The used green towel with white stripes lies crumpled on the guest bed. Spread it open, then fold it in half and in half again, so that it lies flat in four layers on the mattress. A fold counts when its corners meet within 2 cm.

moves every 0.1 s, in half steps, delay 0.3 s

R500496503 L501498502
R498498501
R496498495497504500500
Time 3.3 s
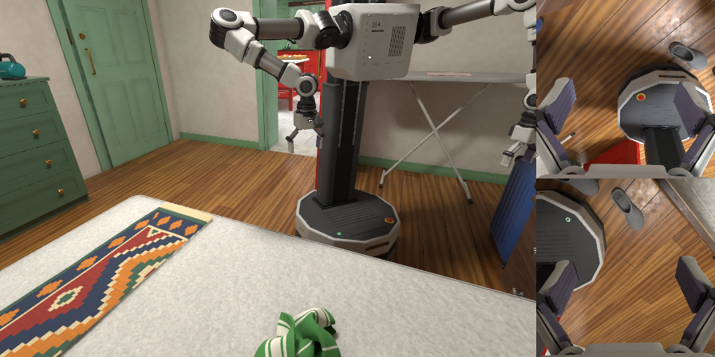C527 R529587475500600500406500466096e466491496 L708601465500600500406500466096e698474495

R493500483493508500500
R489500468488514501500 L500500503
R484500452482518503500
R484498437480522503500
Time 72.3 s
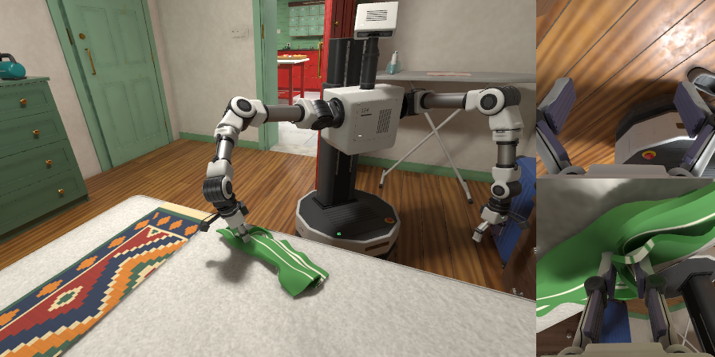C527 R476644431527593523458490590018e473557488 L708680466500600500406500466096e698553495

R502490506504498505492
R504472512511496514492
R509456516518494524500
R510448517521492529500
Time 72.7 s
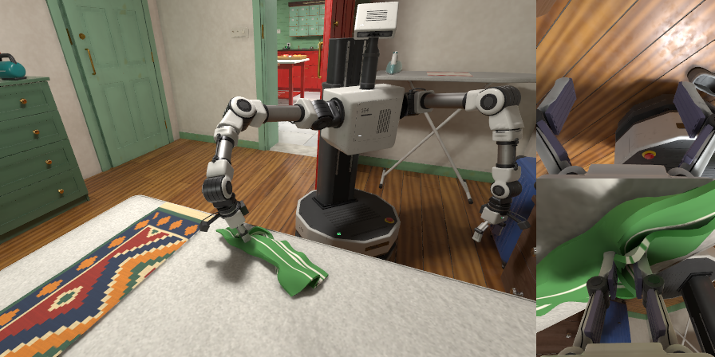C527 R476644431528593523458490590015e473557487 L708679466500600500406500466096e698553495

R510446517523490528500
R509446516523490528500
R508456514519494523500
R504474509512496513500
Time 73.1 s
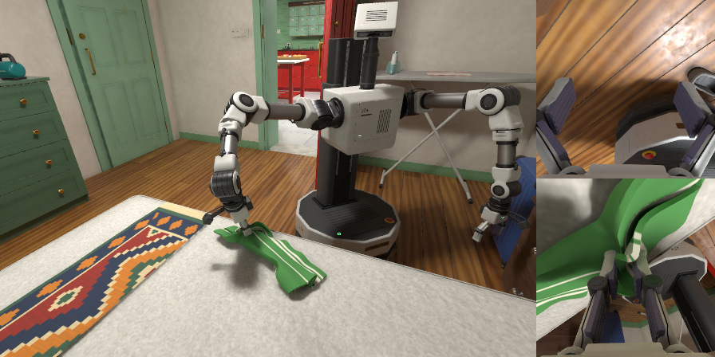C527 R478638433514593533457475587014e475551486 L708679466500600500406500466096e698553495

hold
hold
hold
hold
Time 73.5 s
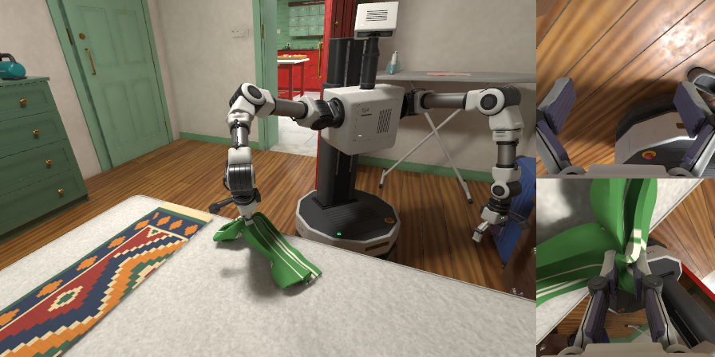C527 R479630435498589545458459581013e481545481 L708680466500600500406500466096e698553495

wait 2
R501518502
R500540500
R500556500
R500552500
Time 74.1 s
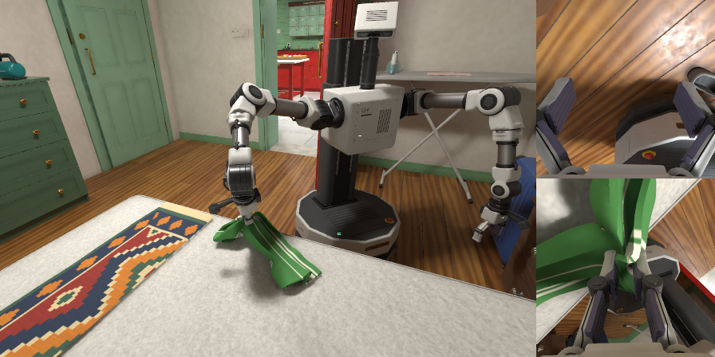C527 R479630435498589545458458580013e481545481 L708679466500600500406500466096e698553495

R500532500
hold
R501498502
hold
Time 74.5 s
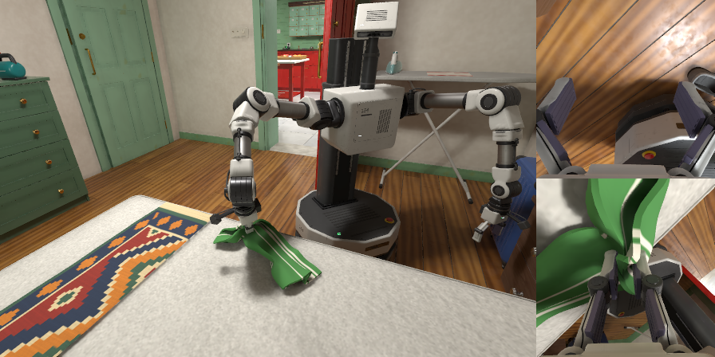C527 R479639435498589546458457580013e485548476 L708680465500600500406500466096e698553495

hold
hold
R501492502500500500517
R501486502
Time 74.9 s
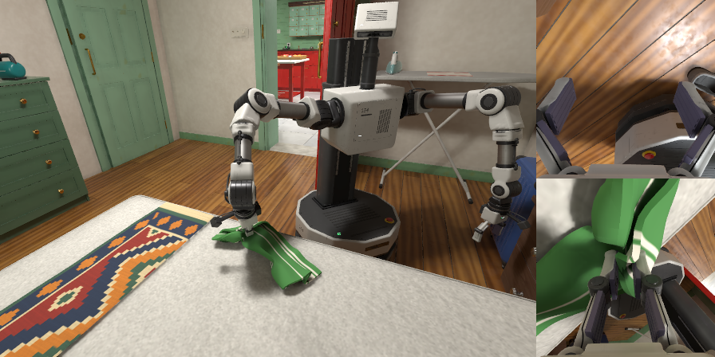C527 R479641435498589545458458580013e485548475 L708679466500600500406500466096e698553495

R501482502
R501482504
hold
hold
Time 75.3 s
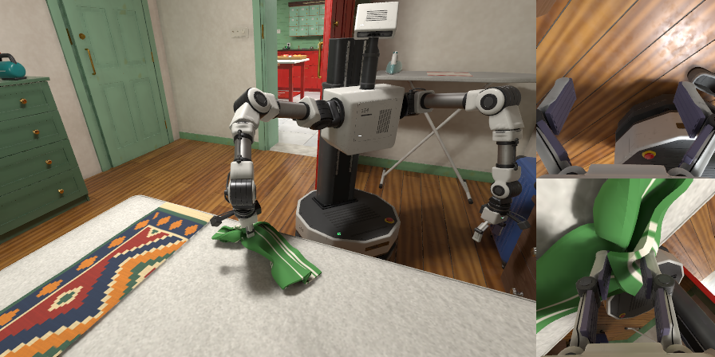C527 R479640434498589545458458580030e485548476 L708680466500600500406500466096e698553495

hold
hold
hold
hold
